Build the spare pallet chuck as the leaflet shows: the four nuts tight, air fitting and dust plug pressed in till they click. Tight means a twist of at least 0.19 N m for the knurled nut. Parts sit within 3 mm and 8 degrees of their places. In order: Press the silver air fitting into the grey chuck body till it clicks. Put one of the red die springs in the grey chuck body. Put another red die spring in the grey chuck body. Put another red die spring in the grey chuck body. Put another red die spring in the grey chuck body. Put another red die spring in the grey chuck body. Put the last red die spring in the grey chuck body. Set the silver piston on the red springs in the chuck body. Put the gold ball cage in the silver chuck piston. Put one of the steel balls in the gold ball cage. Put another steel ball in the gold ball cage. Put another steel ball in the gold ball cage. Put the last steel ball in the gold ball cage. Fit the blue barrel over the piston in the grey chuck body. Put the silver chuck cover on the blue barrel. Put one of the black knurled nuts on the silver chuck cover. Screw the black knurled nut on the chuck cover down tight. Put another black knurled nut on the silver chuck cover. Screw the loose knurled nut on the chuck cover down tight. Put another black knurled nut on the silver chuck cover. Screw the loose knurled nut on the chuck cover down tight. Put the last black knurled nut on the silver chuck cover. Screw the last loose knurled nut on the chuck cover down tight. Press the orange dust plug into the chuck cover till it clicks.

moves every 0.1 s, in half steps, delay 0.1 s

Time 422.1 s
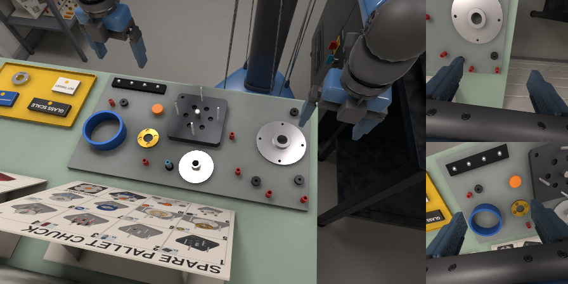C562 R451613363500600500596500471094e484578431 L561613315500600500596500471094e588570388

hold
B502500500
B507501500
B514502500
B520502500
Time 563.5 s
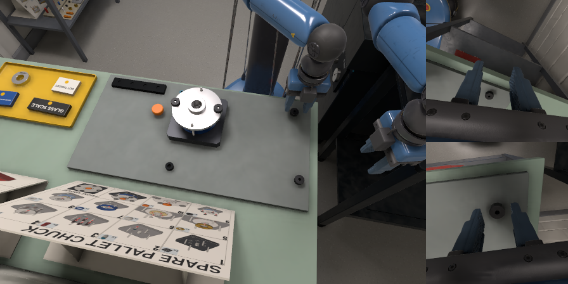C562 R562655356500600500599500489041e519592423 L591635306500600500506500400040e599591384

hold
hold
R501508498
R499518497
R499522497
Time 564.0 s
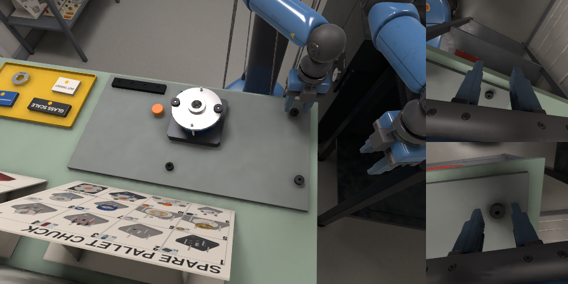C562 R562655356500600500599500489041e519592423 L591635306500600500506500400040e599591384

R501520498
R500510500
R500502500
hold
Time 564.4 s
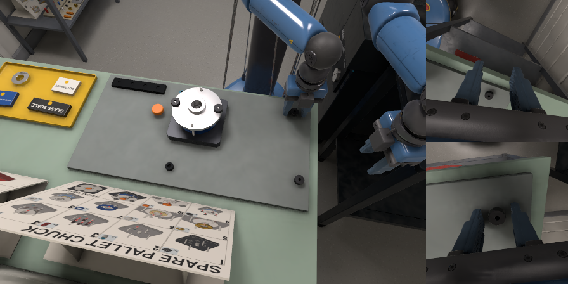C562 R562660355500600500599500489041e520592422 L591635306500600500506500400040e599591384

R500500500500500500470
hold
hold
R500498500
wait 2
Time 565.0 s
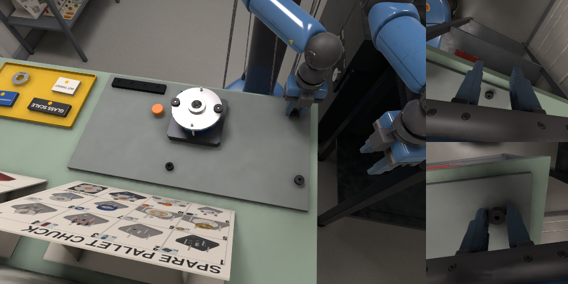C562 R562660355500600500599500489028e520592422 L591635306500600500506500400040e599591384

hold
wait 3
R490494501500488500500
R476486502500470500500
R457476507500448500500
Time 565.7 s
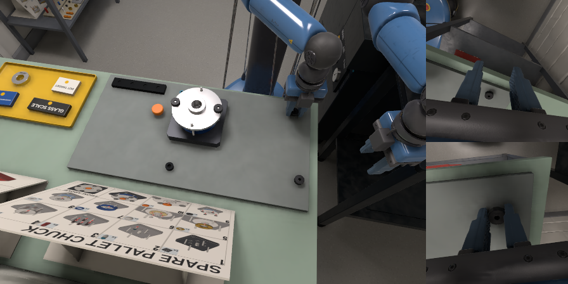C562 R562660355500600500599500490024e519592422 L591635306500600500506500400040e599591384

R439468509500428500500
R431464508500416500500
R428464509501412503500
R427464511501410503500
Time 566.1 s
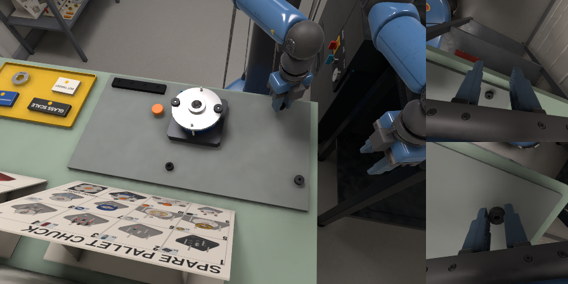C562 R549653356501600500590499543024e512595428 L591635306500600500506500400040e599591384

R430464510502410501500
R428464509500410500500
R428464509499410502500
R427466511501410503500
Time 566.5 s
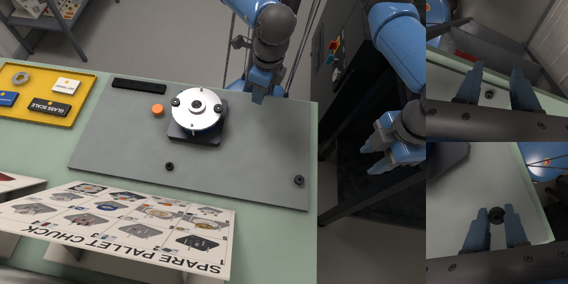C562 R533645358501600500542500591024e507597433 L591635306500600500506500400040e599591384

R428470509501410503500
R428480509499410502500
R428488509500410500500
R428494509502410501500
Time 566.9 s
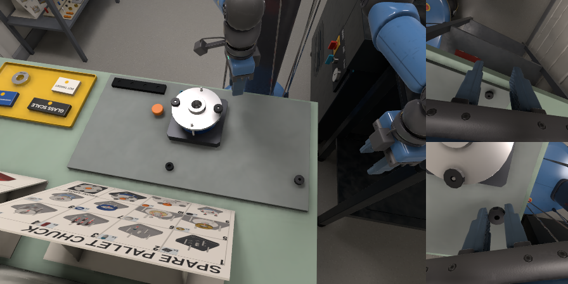C562 R519639360500600500482500598024e503598437 L591635306500600500506500400040e599591384

R429498507499412502500
R435498509499420502500
R445500507499430502500
R462504506499450502500
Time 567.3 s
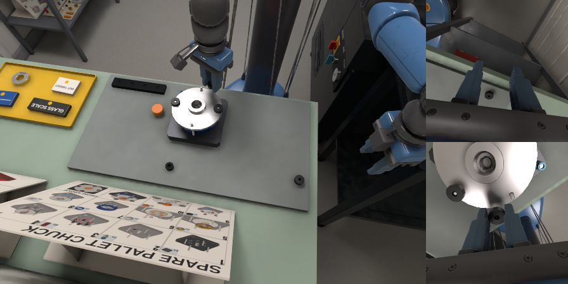C562 R501637362501600500420501560024e500598440 L591635306500600500506500400040e599591384

R477504503500470500500
R490502501500486500500
hold
hold
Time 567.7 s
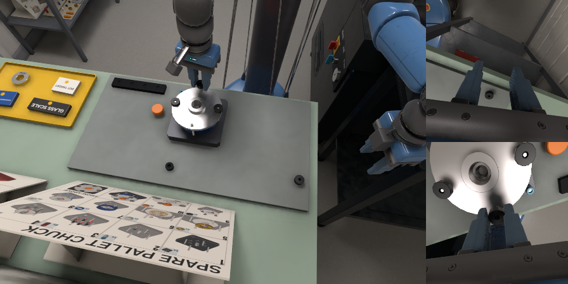C562 R495638363501600500407501537024e500598441 L591635306500600500506500400040e599591384

hold
R502502501
R502504501
R502508501
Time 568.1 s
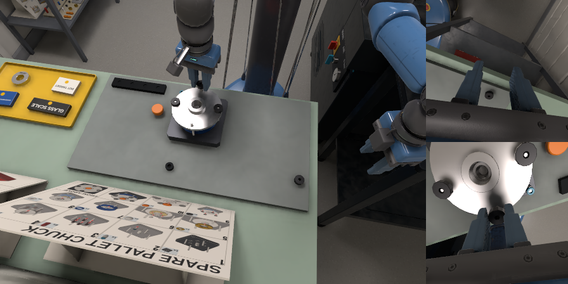C562 R495639363500600500407500537024e500598441 L591635306500600500506500400040e599591384

R500510500
R500506500
R500502500
hold
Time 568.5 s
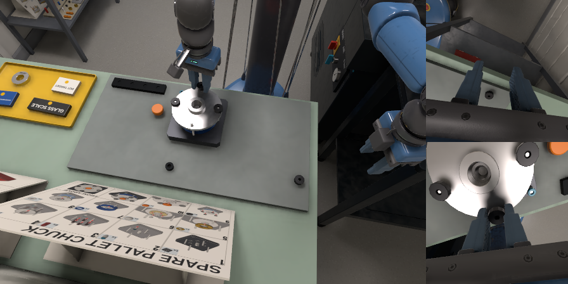C562 R495640363500600500407500537024e500598442 L591635306500600500506500400040e599591384

hold
R500506500
R500510500500508500500
R500506500500544500500
R500502500500584500500
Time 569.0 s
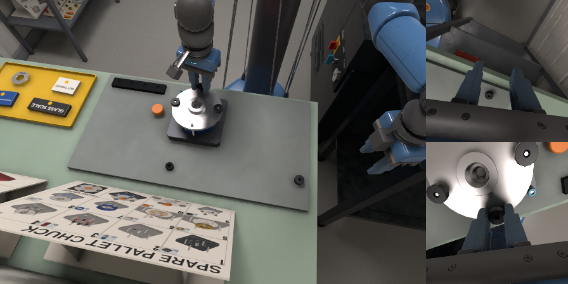C562 R495641364500600500410500544024e500598442 L591635306500600500506500400040e599591384

R500502500500600500500
R502502501500602500500
R503502499500604500500
R501502498500604500500
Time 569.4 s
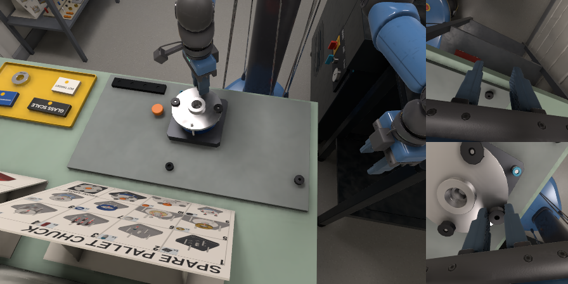C562 R495642363500600500465500594024e500598442 L591635306500600500506500400040e599591384

R501502498500602500500
R501502498500596500510
R501502498500560500508
R501502498500520500500
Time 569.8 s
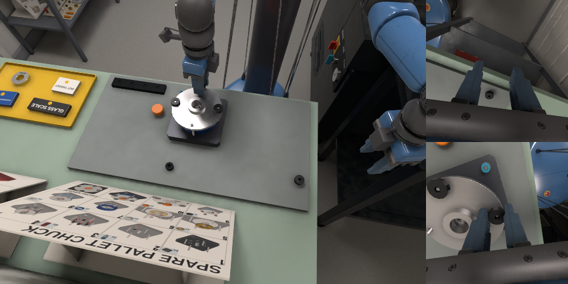C562 R495642364500600500535500593024e500598442 L591635306500600500506500400040e599591384

hold
hold
hold
R501500503
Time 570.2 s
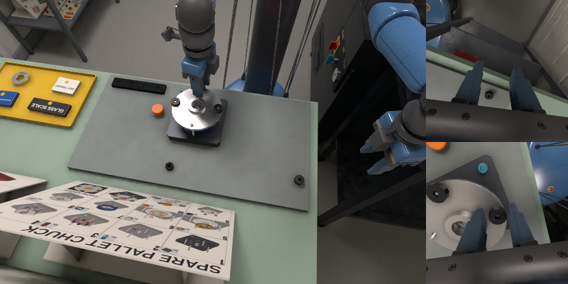C562 R496642363500600500539500592033e500598442 L591635306500600500506500400040e599591384

R507498504
R510498503
R507498504
hold
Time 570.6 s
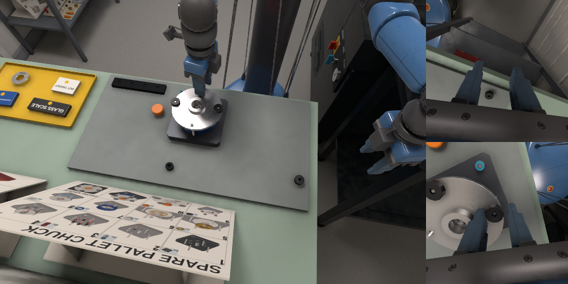C562 R497642364500600500539500592032e500599442 L591635306500600500506500400040e599591384

R500500500
hold
R499500502
R497500505
R494500510
